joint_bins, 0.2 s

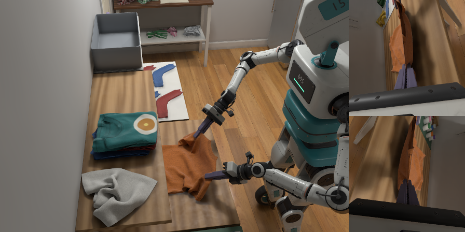R joints 39 48 -70 106 -163 34 -26, 552 -117 841, 69 43 -58, 64 1 77, 3. L joints 37 52 -68 107 -160 30 152, 551 146 842, 69 -42 -58, -64 0 -77, 3. Torso joints 399. Base. Camera 837 1024 2006, -11 -74 -66, -99 15 0

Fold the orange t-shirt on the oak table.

69 111 188 134 124 131 82 0 88 121 165 133 117 127 109 0 128 128 128 128
